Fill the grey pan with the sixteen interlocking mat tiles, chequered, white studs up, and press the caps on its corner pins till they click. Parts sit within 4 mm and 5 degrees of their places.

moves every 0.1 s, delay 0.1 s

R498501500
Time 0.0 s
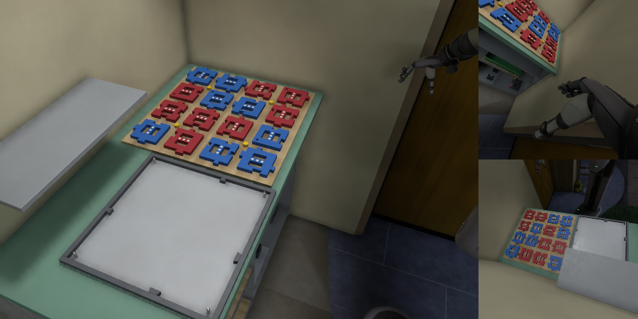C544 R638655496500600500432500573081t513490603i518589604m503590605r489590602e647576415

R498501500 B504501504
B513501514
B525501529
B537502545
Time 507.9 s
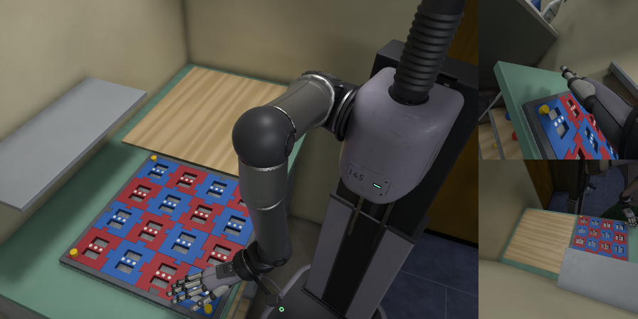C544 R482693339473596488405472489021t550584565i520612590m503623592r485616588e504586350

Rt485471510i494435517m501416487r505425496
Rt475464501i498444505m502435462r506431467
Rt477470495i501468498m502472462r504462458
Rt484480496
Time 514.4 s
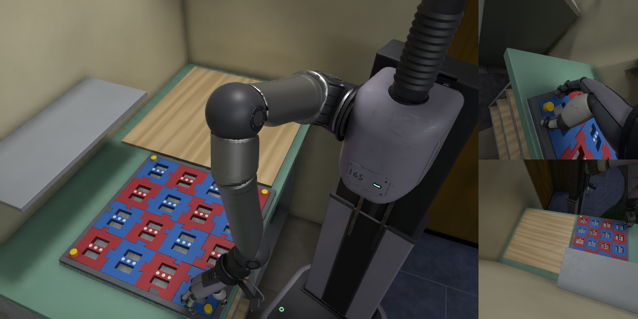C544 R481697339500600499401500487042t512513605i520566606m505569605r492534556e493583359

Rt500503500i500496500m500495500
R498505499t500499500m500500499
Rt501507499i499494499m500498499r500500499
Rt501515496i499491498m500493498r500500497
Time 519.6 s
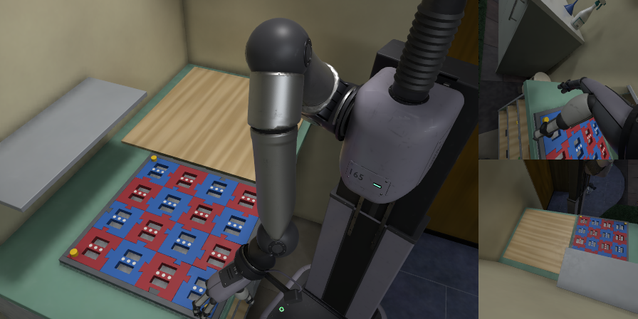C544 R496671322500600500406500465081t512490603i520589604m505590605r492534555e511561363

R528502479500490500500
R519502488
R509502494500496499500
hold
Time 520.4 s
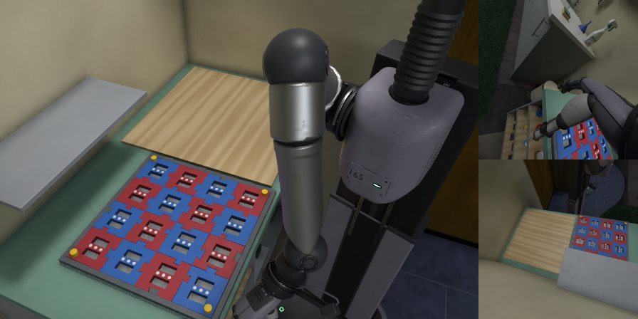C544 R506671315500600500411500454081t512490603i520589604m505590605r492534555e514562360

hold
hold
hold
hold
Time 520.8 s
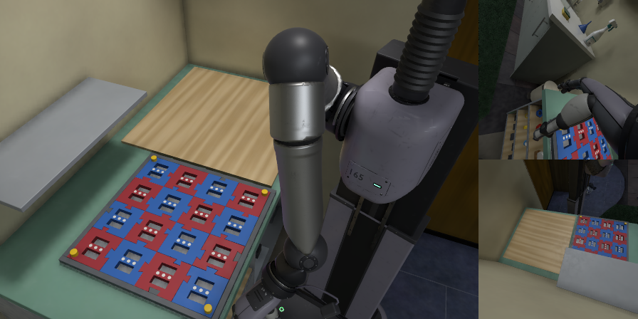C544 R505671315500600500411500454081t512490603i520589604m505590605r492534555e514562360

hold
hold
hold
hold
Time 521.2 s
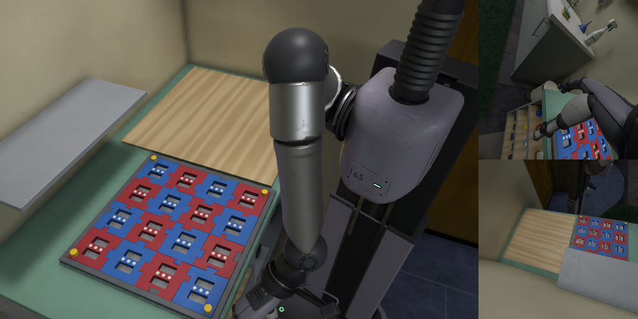C544 R505671315500600500411500454081t512490603i520589604m505590605r492534555e514562360

done
